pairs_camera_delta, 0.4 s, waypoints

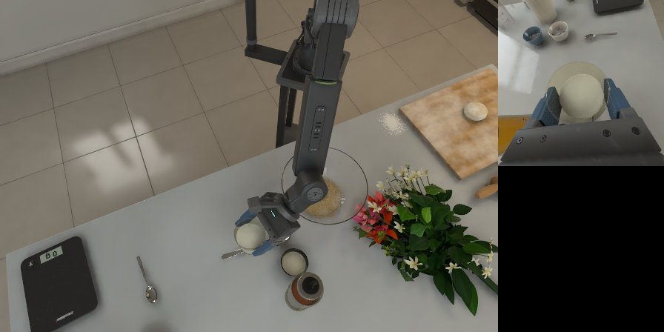R 6 161 726, -69 64 34, -51 -76 41, 68. Camera 900, -3 -46 -89

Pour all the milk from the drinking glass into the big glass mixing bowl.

position x=+73 y=-75 z=+2 rotation rx=+2.1 ry=-0.2 rz=-0.9 grip=-9
